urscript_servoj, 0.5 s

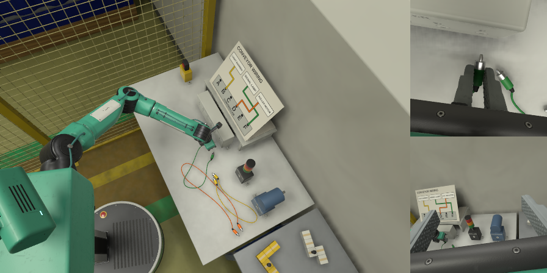R joints 47 46 8 142 -108 82 32, 466 -245 659, 81 56 -15, 56 -83 -11, 110. L joints 46 50 -64 84 50 -65 52, 652 396 65, 30 8 -95, 28 -96 0, 14. Torso joints 779. Base. Camera 468 -140 1460, 10 38 -92, 99 -16 5
servoj([0.8216, 0.8044, 0.1358, 2.4736, -1.8775, 1.4289, 0.5547]) # right
rq_move(0) # right
servoj([0.7942, 0.8764, -1.1249, 1.4684, 0.8672, -1.1353, 0.9044]) # left
rq_move(224) # left
set_torso([0.779])
set_base([0.000, 0.000, 0.0000])

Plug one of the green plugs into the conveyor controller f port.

servoj([0.8211, 0.8045, 0.1372, 2.4741, -1.8766, 1.4287, 0.5546]) # right
servoj([0.8085, 0.8485, -1.1231, 1.4175, 0.9239, -1.1656, 0.8589]) # left
rq_move(255) # left
set_base([0.000, 0.000, -0.0003])
